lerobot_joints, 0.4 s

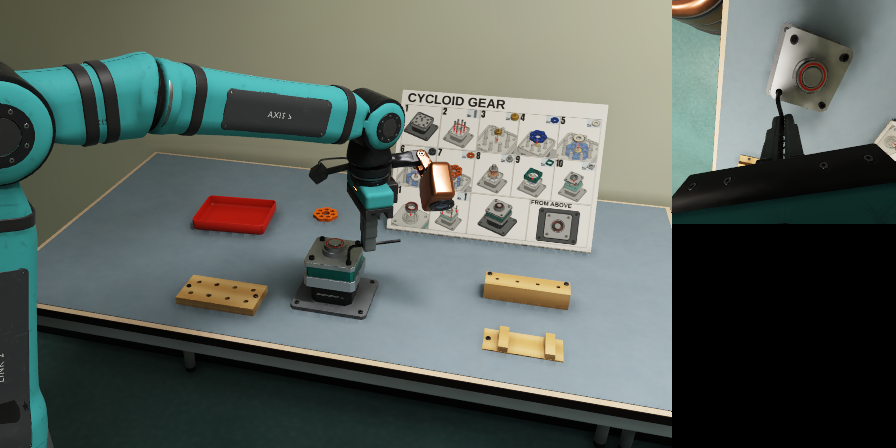R joints 45 6 102 0 72 21, 518 -453 135, 0 0 -100, 91 40 0, 4. Camera -499 -557 749, 86 14 -49, 15 -99 -1
{"j1.pos": 44.8, "j2.pos": 5.8, "j3.pos": 101.9, "j4.pos": 0.2, "j5.pos": 72.3, "j6.pos": 21.3, "grip.pos": 4}

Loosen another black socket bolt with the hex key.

{"j1.pos": 44.5, "j2.pos": 6.0, "j3.pos": 101.7, "j4.pos": 0.2, "j5.pos": 72.4, "j6.pos": 14.8, "grip.pos": 0}
